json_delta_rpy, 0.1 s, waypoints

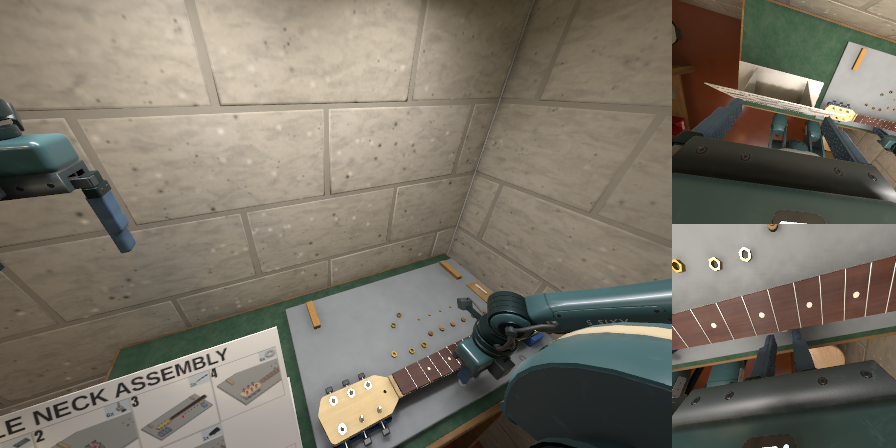R 230 -401 62, 0 2 -100, 0 -100 -2, 22. L 414 184 448, 0 0 -100, 0 -100 0, 110. Base. Head -22 32. Camera 112 -33 610, 79 -32 -53, -37 -93 0

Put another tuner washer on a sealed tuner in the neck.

{"right": {"position": {"x": 0.0, "y": -0.1, "z": -15.2}, "rotation": {"roll": 0.0, "pitch": 0.0, "yaw": -0.9}}, "left": {"position": {"x": 0.6, "y": 0.0, "z": -0.3}}, "base": {"forward": 0.0, "left": 0.1, "turn_left": 0.0}}
